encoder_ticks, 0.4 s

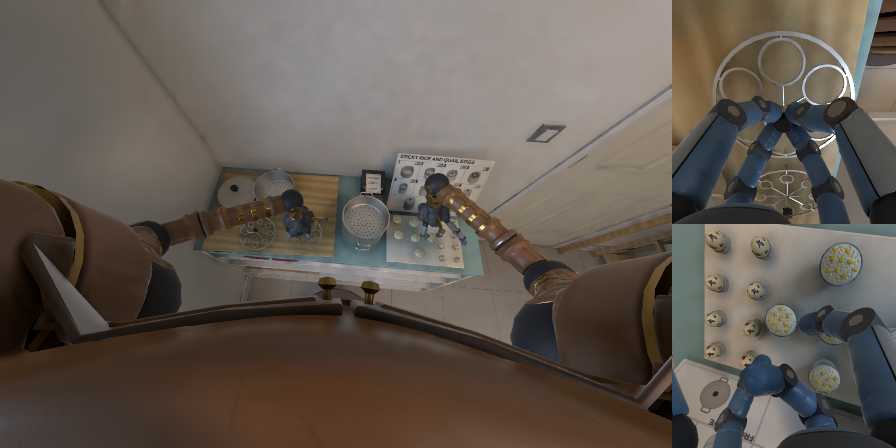R joints 69 46 -108 92 37 -98 -18, 515 -388 106, -21 -28 -94, 56 75 -35, 96, tips 0 -141 158, 35 0 179, 0 -26 113, -34 0 179. L joints 68 48 -126 107 39 -77 105, 458 194 85, 0 0 -100, -70 -71 0, 14, tips 0 16 178, 17 -1 179, -1 -18 179, -17 0 179. Torso joints 649. Base. Camera 95 5 1050, 39 4 -92, 10 -100 0
2833,2568,814,3096,2475,936,1846,96,0,-141,158,35,0,179,0,-26,113,-34,0,179,2819,2600,616,3267,2486,1174,3242,14,0,16,178,17,-1,179,-1,-18,179,-17,0,179,649,0,0,2048

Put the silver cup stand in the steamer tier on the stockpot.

2833,2568,815,3097,2475,935,1846,95,0,-141,158,35,0,179,0,-26,113,-35,0,179,2796,2630,689,3384,2536,1060,3286,0,0,4,172,-2,-1,169,0,1,169,-1,0,170,648,0,0,2048
